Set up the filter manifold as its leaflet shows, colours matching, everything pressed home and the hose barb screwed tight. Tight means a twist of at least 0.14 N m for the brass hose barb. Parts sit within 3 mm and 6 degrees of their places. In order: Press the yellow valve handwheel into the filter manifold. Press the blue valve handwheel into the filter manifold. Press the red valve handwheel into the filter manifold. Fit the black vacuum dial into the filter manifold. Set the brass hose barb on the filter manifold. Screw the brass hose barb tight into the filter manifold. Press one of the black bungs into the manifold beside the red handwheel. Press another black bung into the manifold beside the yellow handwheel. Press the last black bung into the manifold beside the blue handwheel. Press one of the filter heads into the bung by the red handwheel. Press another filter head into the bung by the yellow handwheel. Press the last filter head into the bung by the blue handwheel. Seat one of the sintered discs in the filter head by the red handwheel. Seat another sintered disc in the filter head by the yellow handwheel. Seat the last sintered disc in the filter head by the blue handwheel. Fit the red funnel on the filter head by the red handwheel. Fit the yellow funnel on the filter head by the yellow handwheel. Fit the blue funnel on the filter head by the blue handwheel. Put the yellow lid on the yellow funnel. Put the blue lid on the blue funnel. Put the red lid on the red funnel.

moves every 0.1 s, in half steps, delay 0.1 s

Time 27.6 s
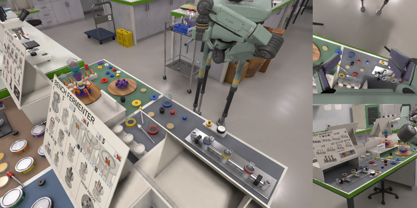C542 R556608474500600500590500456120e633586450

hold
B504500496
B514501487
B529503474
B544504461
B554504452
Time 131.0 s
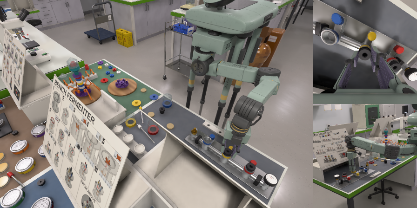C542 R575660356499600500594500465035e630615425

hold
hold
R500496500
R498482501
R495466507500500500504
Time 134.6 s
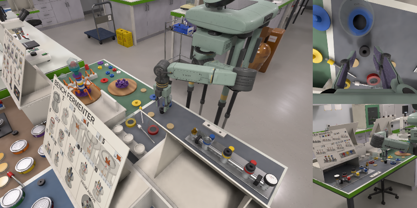C542 R505668436500600500582500442048e591603407

R500514500
R500506500
hold
R500500500500500500475
hold
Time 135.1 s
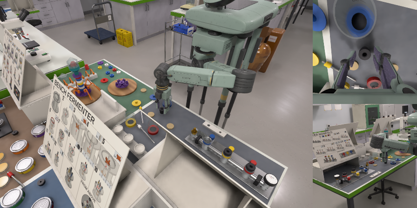C542 R505671436500600500582500442048e590605406

hold
hold
hold
hold
hold
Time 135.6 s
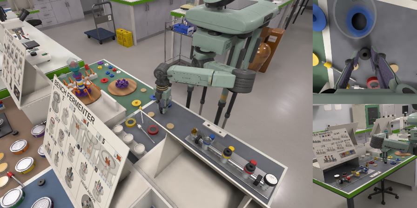C542 R505671436500600500582500442031e590605406

hold
hold
R500490500
R500480500
R500474500
R501474502
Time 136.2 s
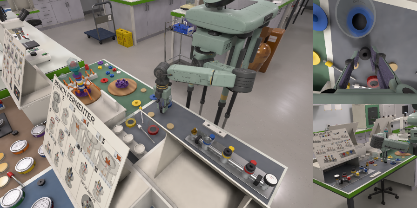C542 R505669436500600500582500442030e591604407

R500482500
hold
hold
hold
hold
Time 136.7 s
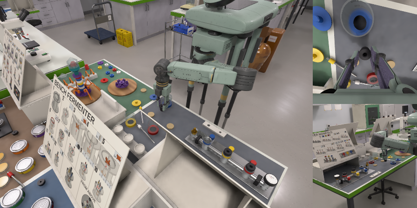C542 R505665436500600500582500442030e591603407

R508482491
R519462476
R537448454
R555444437
R565446424e575500532
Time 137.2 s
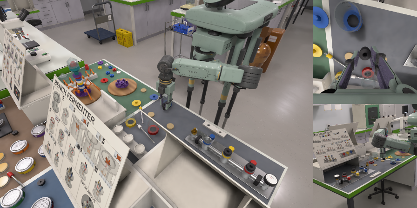C542 R511657430499600500582500442030e597602409

R566450420
R568458416
R570466412
R571480413
R574492411e549498535
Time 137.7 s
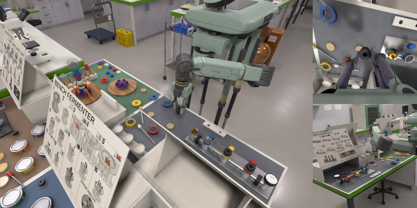C542 R528646408499600501582501442030e615605417

R574496411e546482540
R576494410e537490532
R577500411e529508520
R574508414
R563520423
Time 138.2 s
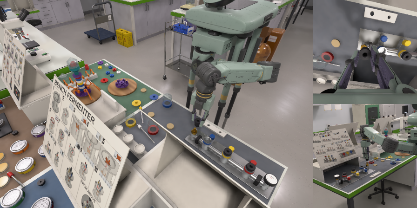C542 R548645385499600501582501442030e626605424

R549528437
R530532458
R515528477
R504518492
hold
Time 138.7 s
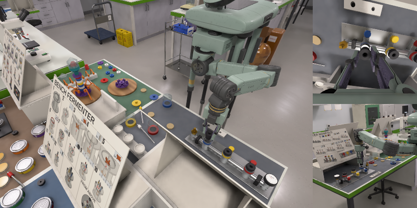C542 R557652373500600500582500442030e628610425

hold
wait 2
R498508501
R498514501
R498520501
R500520500
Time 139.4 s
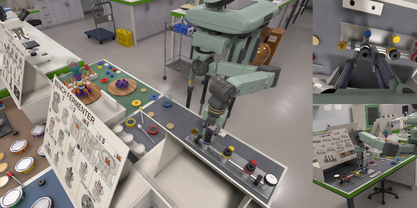C542 R557653373500600500582500442030e629612425

R501522502
R500522500
R500524500
R500526500
R502524499
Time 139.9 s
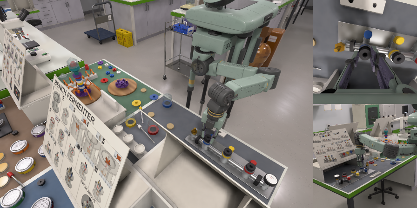C542 R557658374500600500582500442030e629614425

R502526499
hold
hold
R500512500
R500504500
hold
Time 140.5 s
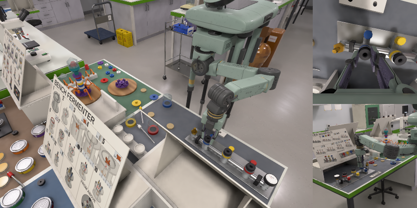C542 R557660374500600500582500442030e630615425

R500504500502500499514
R500504500502500499513
hold
hold
hold
